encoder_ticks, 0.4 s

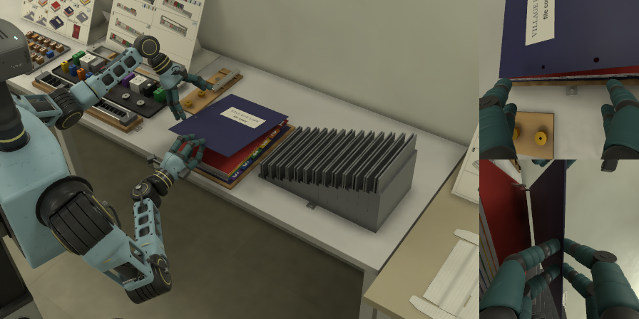R joints 18 5 -64 84 -89 -50 102, 527 83 104, 95 24 19, -19 -3 98, 0, tips 19 -5 129, 19 7 131, -19 6 131, -19 -5 129. L joints 45 27 -15 68 56 -87 16, 635 259 96, 33 -44 -84, -94 -24 -24, 112, tips 19 66 131, 19 -66 131, -19 -66 131, -19 66 131. Torso joints 674. Base. Camera -123 -1065 1211, 42 61 -67, 79 -62 -7
2249,2103,1318,3001,1038,1484,3207,0,19,-5,129,19,7,131,-19,6,131,-19,-5,129,2560,2352,1882,2823,2687,1061,2232,112,19,66,131,19,-66,131,-19,-66,131,-19,66,131,674,0,0,2048

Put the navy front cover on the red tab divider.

2252,2100,1313,2984,1026,1478,3234,0,19,18,115,19,-30,101,-19,-31,101,-19,28,104,2559,2353,1883,2823,2687,1061,2232,112,19,66,131,19,-66,131,-19,-66,131,-19,66,131,674,0,0,2048
